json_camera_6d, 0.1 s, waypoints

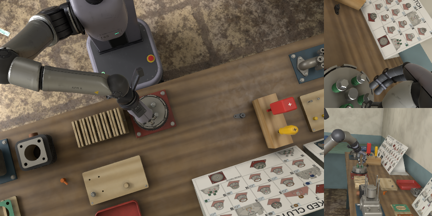R -54 20 994, 0 11 99, 68 73 -8, 19, tips 13 23 104, 20 55 105, 6 55 105, -8 34 55. Base. Camera 1122, 0 -11 -99
{"arm": {"position": [-0.054, 0.020, 0.994], "rotation": [0.734, -0.675, 0.077, 0.679, 0.729, -0.082], "gripper": 0.019, "thumb": [0.013, 0.023, 0.104], "index": [0.020, 0.055, 0.105], "middle": [0.006, 0.055, 0.105], "ring": [-0.008, 0.034, 0.055]}, "base": [0.000, 0.000, 0.000]}

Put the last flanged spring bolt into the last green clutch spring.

{"arm": {"position": [-0.104, 0.092, 1.006], "rotation": [0.753, -0.654, 0.076, 0.658, 0.748, -0.085], "gripper": 0.020, "thumb": [0.013, 0.023, 0.104], "index": [0.020, 0.055, 0.105], "middle": [0.006, 0.055, 0.105], "ring": [-0.008, 0.034, 0.055]}, "base": [0.000, 0.000, 0.000]}
